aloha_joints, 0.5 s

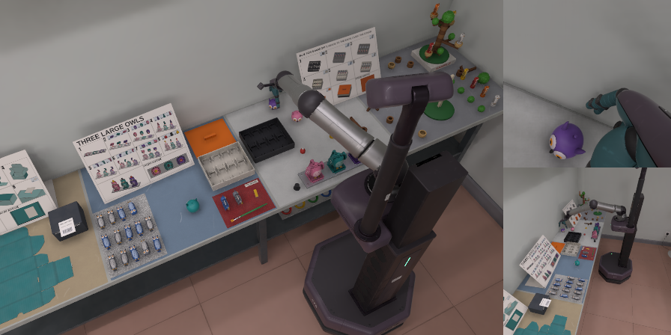R joints -24 74 -38 55 39 26 4, 788 69 75, -1 0 -100, 97 -22 -1, 96, tips 15 -12 123, 24 105 125, 6 106 126, -10 41 66, -21 39 60. Torso joints 680. Base. Camera -510 729 1526, 54 -21 -81, -42 -90 -5
[-0.420, 1.283, -0.670, 0.960, 0.684, 0.459, 0.075, 1.00, 0.015, -0.012, 0.123, 0.024, 0.105, 0.125, 0.006, 0.106, 0.126, -0.010, 0.041, 0.066, -0.021, 0.039, 0.060, 0.680, 0.000, 0.000, 0.000]

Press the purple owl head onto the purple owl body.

[-0.394, 1.366, -0.671, 0.873, 0.682, 0.455, 0.110, 0.80, 0.015, -0.001, 0.125, 0.023, 0.093, 0.126, 0.006, 0.092, 0.126, -0.010, 0.041, 0.066, -0.021, 0.039, 0.059, 0.680, 0.000, 0.000, 0.000]
